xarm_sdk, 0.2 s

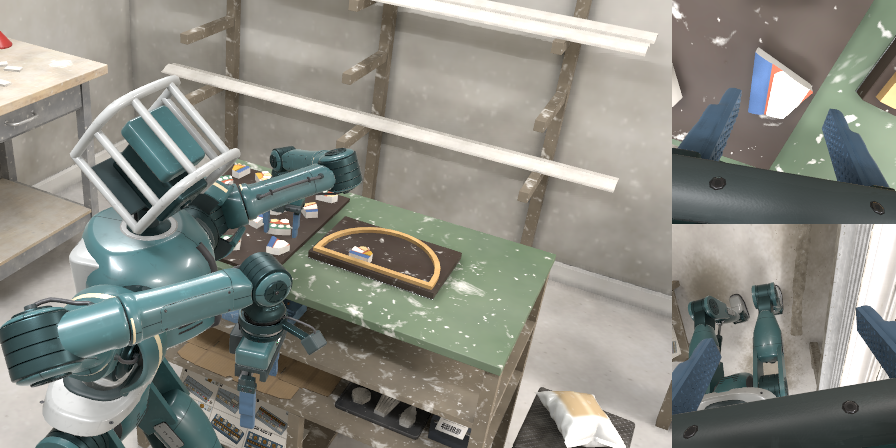R 321 -265 1137, 0 0 -100, 0 -100 0, 110. L 121 610 895, 0 0 -100, 100 -1 0, 67. Base. Camera 560 -1143 1965, -14 86 -50, 97 21 8
right.set_servo_cartesian([321.4, -264.6, 1137.0, -179.9, 0.0, 0.0])
right.set_gripper_position(850)
left.set_servo_cartesian([121.2, 610.2, 895.4, -179.9, 0.0, 89.2])
left.set_gripper_position(518)
base.move(0.0, 0.0, 0.0)

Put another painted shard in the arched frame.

left.set_servo_cartesian([120.6, 614.3, 881.4, -179.9, 0.0, 90.7])
